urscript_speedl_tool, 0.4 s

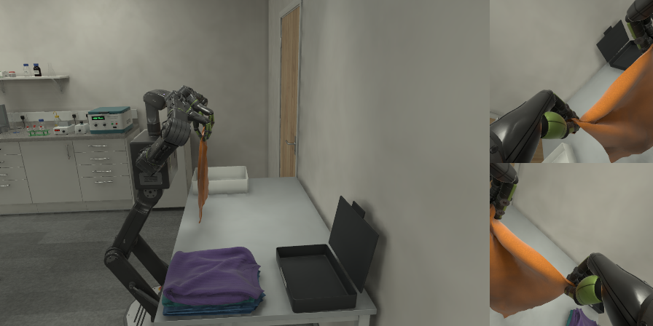R -199 349 1527, 8 100 2, 98 -9 20, 0, tips 13 40 124, 22 51 126, 2 49 125, -12 47 121, -27 49 110. L -205 348 1749, 9 100 -1, -99 9 14, 0, tips 14 -41 125, 22 -52 126, 4 -49 127, -13 -47 122, -27 -48 109. Base. Camera 852, -1 30 95, 100 2 0

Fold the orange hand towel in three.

speedl(in_tool([0.003, -0.003, 0.019, 0.00, 0.00, 0.00]), a=5) # right
rq_move(255) # right
set_thumb([0.000, 0.000, 0.000]) # right
set_index([0.000, 0.000, 0.000]) # right
set_middle([0.000, 0.000, 0.000]) # right
set_ring([0.000, 0.000, 0.000]) # right
set_little([0.000, 0.000, 0.000]) # right
speedl(in_tool([0.003, 0.003, 0.018, -0.04, -0.01, 0.02]), a=5) # left
rq_move(253) # left
set_thumb([0.000, 0.000, 0.000]) # left
set_index([0.000, 0.000, 0.000]) # left
set_middle([0.000, 0.000, 0.000]) # left
set_ring([0.000, 0.000, 0.000]) # left
set_little([0.000, 0.000, 0.000]) # left
set_base([0.000, 0.000, 0.000])
